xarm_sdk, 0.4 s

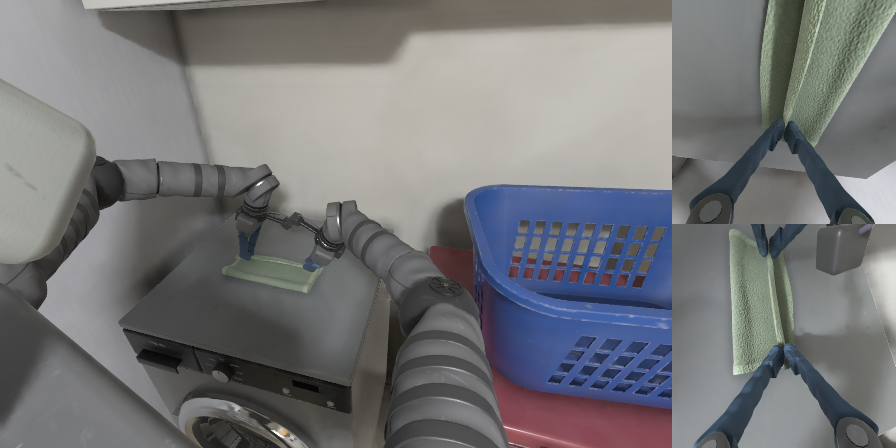R 633 252 42, 17 55 -82, 91 22 34, 2. L 588 449 39, -8 33 -94, -97 -23 0, 2. Camera 73 -205 620, 71 46 -53, 52 -85 -5
right.set_servo_cartesian([633.3, 252.0, 41.6, 157.1, -27.8, 114.9])
right.set_gripper_position(14)
left.set_servo_cartesian([588.1, 448.5, 38.8, 179.9, 20.1, -76.5])
left.set_gripper_position(17)

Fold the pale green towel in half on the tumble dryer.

right.set_servo_cartesian([645.8, 255.6, 33.2, 157.1, -27.8, 114.9])
right.set_gripper_position(248)
left.set_servo_cartesian([605.2, 452.5, 30.3, 179.8, 20.1, -76.5])
left.set_gripper_position(244)
